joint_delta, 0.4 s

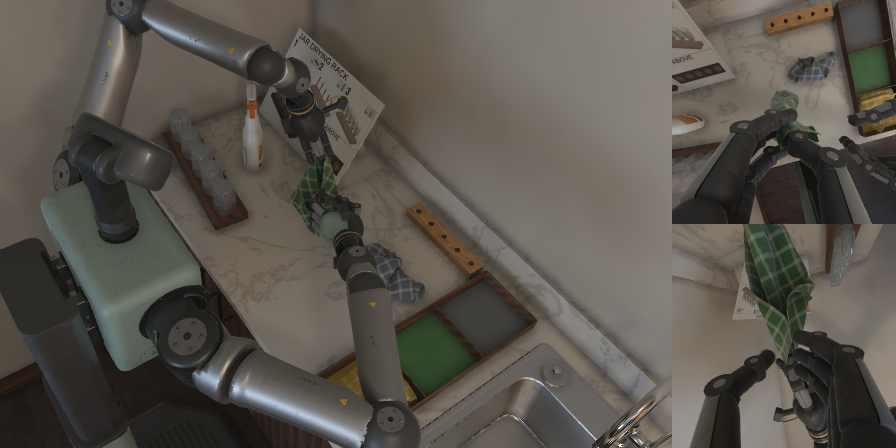R joints 105 66 -106 133 -9 2 4, 504 -29 1244, 38 88 -27, -91 41 4, 20, tips 0 -20 145, 23 19 147, 0 18 147, -23 18 147. L joints 148 21 -122 105 -59 34 -115, 543 76 1285, 29 -10 -95, -33 -94 0, 0, tips 0 2 143, 23 5 144, 0 -12 149, -23 4 144. Torso joints 809. Base. Camera -118 -777 2320, 42 49 -76, 81 -58 8

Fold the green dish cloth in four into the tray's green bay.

R543437523574413289632501t500500500i500500500m500500500r500500500 L500500500500500500500501t500492496i500499501m500512495r500500499 B500500500
